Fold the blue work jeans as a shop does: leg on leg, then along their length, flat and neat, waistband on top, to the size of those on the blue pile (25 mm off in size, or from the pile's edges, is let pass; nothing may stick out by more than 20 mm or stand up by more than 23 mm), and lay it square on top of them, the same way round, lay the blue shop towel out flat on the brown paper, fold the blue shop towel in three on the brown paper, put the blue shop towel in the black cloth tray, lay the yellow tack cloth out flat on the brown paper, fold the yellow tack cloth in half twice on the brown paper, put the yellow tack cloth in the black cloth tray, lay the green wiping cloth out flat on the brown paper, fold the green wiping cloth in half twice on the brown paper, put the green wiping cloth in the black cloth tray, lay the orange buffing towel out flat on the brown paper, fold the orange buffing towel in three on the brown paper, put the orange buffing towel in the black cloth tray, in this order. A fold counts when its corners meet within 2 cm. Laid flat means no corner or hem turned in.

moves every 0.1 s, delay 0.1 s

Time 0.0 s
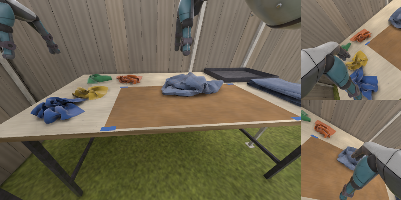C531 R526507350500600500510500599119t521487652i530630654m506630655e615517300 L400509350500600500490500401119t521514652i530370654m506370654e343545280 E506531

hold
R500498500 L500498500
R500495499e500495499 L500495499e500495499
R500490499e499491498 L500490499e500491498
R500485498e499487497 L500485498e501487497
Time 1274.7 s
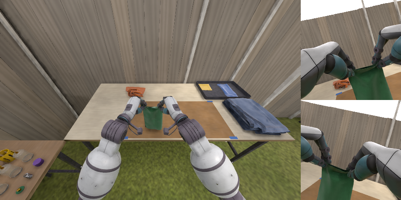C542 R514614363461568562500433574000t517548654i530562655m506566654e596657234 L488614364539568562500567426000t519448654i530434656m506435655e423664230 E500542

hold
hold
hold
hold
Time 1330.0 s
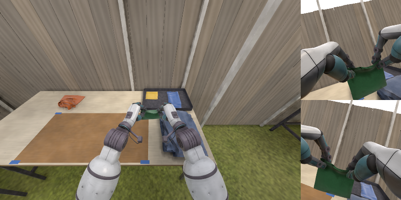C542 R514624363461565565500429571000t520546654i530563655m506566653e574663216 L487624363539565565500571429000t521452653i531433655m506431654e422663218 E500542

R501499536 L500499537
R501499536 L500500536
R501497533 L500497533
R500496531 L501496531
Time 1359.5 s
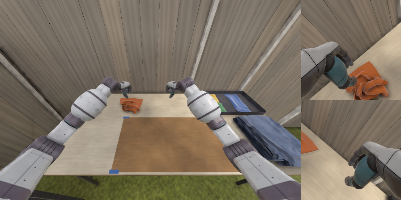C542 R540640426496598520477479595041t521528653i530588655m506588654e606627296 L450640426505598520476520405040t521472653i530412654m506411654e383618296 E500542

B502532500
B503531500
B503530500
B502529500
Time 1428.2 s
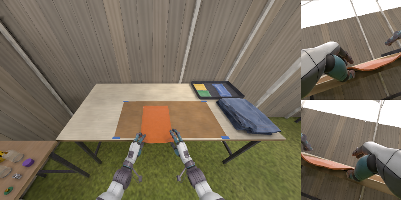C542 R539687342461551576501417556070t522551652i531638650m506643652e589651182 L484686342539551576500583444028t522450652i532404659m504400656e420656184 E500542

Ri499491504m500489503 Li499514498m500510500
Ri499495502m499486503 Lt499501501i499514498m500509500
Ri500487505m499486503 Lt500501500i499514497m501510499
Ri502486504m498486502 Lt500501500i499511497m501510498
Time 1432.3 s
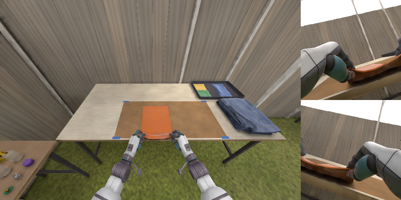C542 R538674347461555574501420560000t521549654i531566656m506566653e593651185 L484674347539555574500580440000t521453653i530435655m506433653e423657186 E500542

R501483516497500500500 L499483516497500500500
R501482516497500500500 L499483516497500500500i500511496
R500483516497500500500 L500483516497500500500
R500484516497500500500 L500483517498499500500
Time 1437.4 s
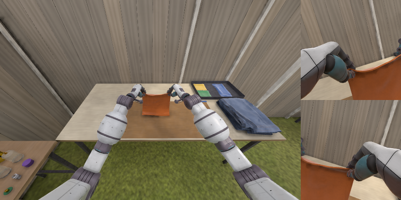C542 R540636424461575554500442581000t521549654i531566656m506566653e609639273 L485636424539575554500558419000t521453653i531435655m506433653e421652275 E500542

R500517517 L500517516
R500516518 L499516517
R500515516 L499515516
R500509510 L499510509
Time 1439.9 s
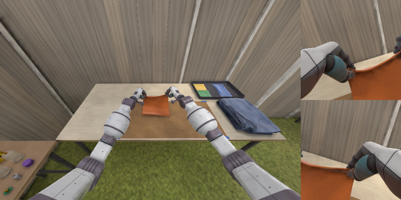C542 R540655444461575554500442581000t521549654i531566656m506566653e601635287 L485657442539574554500559419000t521453653i531435655m506433653e424648285 E500542

hold
hold
hold
hold
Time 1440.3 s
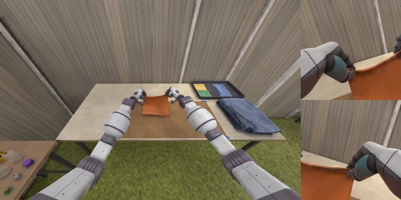C542 R540656445461575554500441581000t521549654i531566656m506566653e601635287 L485657442539574554500559419000t521453653i531435655m506433653e424648285 E500542

R500497501 L500499501
R500493502 L500498501
R500491502 L500497500
R500493502 L500498500
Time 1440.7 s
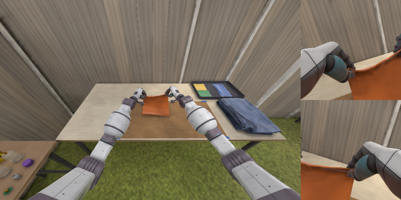C542 R540654445461575554501441581000t521549654i531566656m506566653e601635288 L485657442539574554500559419000t521453653i531435655m506433653e424648285 E500542

R500496501
hold
hold
hold
hold
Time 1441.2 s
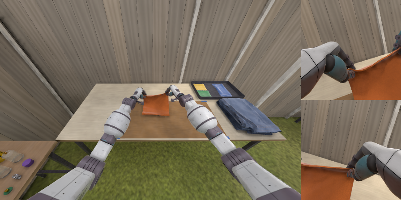C542 R540652446461575554500441581000t521549654i531566656m506566653e601634288 L485656442539574554500559419000t521453653i531435655m506433653e424648285 E500542

hold
hold
R500499499
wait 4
R500497498 L500497498
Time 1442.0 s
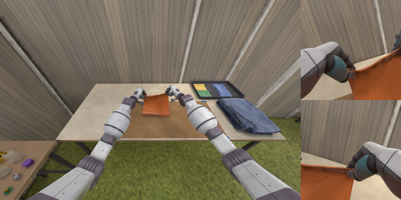C542 R540652445461575554500441581000t521549654i531566656m506566653e601634288 L485656442539574554500559419000t521453653i531435655m506433653e424648285 E500542

R500493496 L500493496
R500491495 L500491495
R501491495 L500492495
R500491495 L500493496
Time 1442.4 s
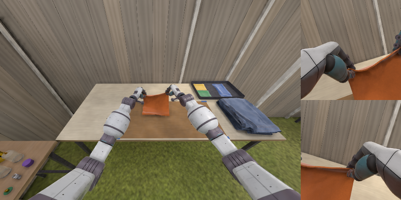C542 R539649444461575554501441581000t521549654i531566656m506566653e602635287 L485654441539574554500559419000t521453653i531435655m506433653e424648285 E500542

R500491495 L500492496
R500492494 L499492495
R501492494 L499493495
R500492494 L500493495
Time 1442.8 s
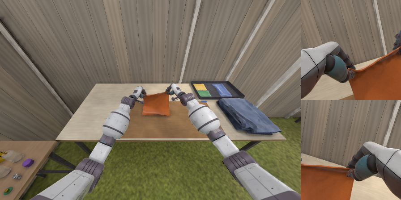C542 R539646441461575554500442581000t521549654i531566656m506566653e603635285 L484650438539574554500559419000t521453653i531435655m506433653e423649283 E500542

R500492494 L500494495
R500493493 L500494494
R500493494 L501494494
R500495496
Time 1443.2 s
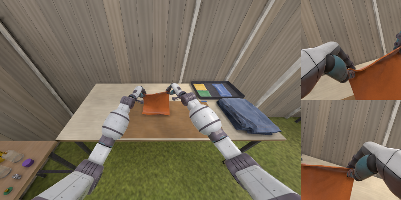C542 R540642438461575554501441581000t521549654i531566656m506566653e604636283 L484647436539574554500559419000t521453653i531435655m506433653e423650282 E500542

L500499499
hold
hold
hold
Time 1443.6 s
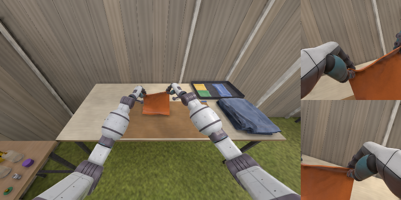C542 R539641438461575554501442581000t521549654i531566656m506566653e604636283 L485647435539574554500559419000t521453653i531435655m506433653e423650281 E500542

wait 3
R500506501 L500502502
R500511502 L500504504
R500514502 L500506505
R500513502 L500506505
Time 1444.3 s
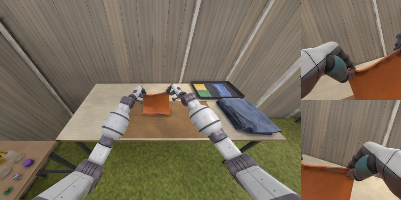C542 R539644438461575554500442581000t521549654i531566656m506566653e604637283 L485648436539574554500559419000t521453653i531435655m506433653e423650282 E500542

R500513502 L500507505
R500513503 L500507505
R500512505 L499509505
R500512506 L499510506
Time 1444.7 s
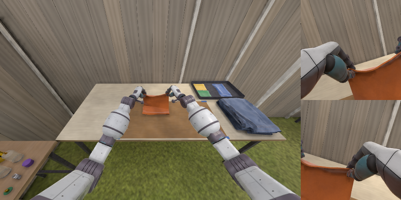C542 R539650439461575554500442581000t521549654i531566656m506566653e603637283 L485651439539574554500559419000t521453653i531435655m506433653e424649283 E500542

R501512506 L500510507
R501512506 L500510506
R500511506 L500510506
R499510505 L500510505
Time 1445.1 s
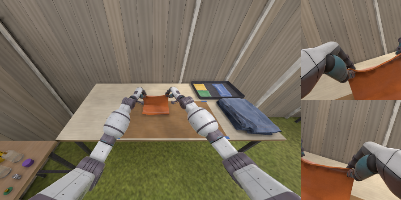C542 R540655442461575554500442581000t521549654i531566656m506566653e602637285 L485655441539574554500559419000t521453653i531435655m506433653e424648285 E500542

R500506503 L500506503
R500503500
hold
hold
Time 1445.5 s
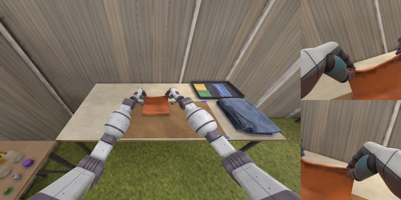C542 R540658443461575554500441581000t521549654i531566656m506566653e601636286 L485658443539574554500559419000t521453653i531435655m506433653e424648285 E500542

R500500500
hold
R500501500 L500501500
R500506497 L500505498
R500511495 L500509495
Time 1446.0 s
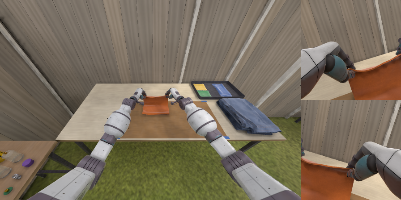C542 R540658443461575554500441581000t521549654i531566656m506566653e601637286 L484658443539574554500559419000t521453653i531435655m506433653e424648286 E500542

R500513494 L500512494
R500511494 L500510495
R500511493 L500509494
R500511492 L500511492
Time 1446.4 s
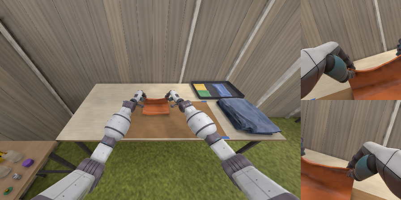C542 R540663440461575554500441581000t521549654i531566656m506566653e600638283 L485663440539574554500559419000t521453653i531435655m506433653e424649283 E500542

R500511491 L500511491
R500510492 L500509491
R500510491 L500509492
R500510491 L500511491
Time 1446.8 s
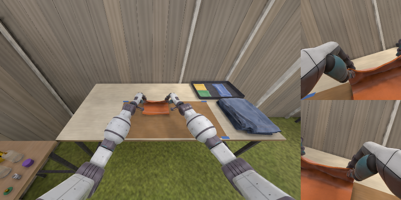C542 R539668437461574554501441581000t521549654i531566656m506566653e600641280 L485667436539574554500559419000t521453653i531435655m506433653e424651279 E500542

R500510491 L500511490
R500509490 L500509490
R500509490 L500509490
R500509490 L500509489
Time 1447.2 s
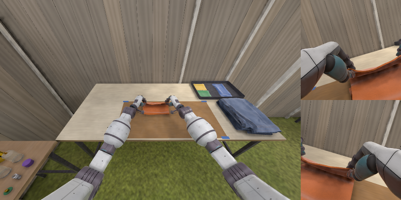C542 R539672432461575554500441581000t521549654i531566656m506566653e600643275 L484672432539574554500559419000t521453653i531435655m506433653e424653275 E500542

R500509489 L500508490
R500508489 L500508490
R500507490 L500508489
R500508489 L500508489
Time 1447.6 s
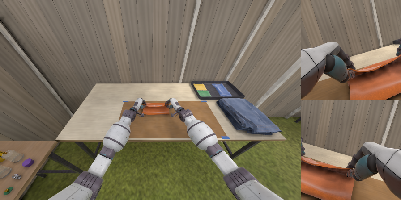C542 R539676428461574554501441581000t521549654i531566656m506566653e600645271 L485675427539574554500559419000t521453653i531435655m506433653e424655270 E500542

R500508489 L500508489
R500508488 L500507489
R500506488 L500505488
R500504488 L500506487
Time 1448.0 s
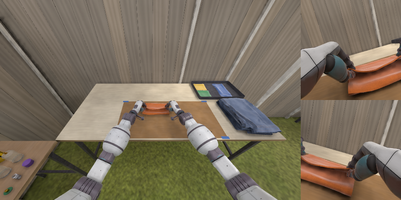C542 R539679422461575554501442581000t521549654i531566656m506566653e600647266 L484678422539574554500559419000t521453653i531435655m506433653e424657265 E500542

R500504487 L500505487
R500504488 L501504488
R500503493 L501503493
hold
